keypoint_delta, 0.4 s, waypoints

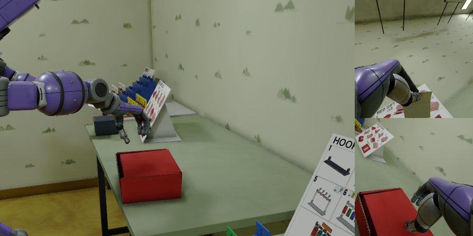R -146 330 1288, 18 97 18, 68 -26 69, 43, tips 15 18 124, 21 76 125, 4 76 125, -13 77 122. L -414 316 1907, 87 44 -24, -42 90 12, 0, tips 15 -38 124, 17 -49 125, 6 -44 67, -10 -41 59. Base. Camera 1305, -1 21 98, 100 3 0

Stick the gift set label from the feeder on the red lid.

R500500500t500500501i500500500m500500500r500500500 L500499499t501495499i500504499m500500500r500500500 B500441500
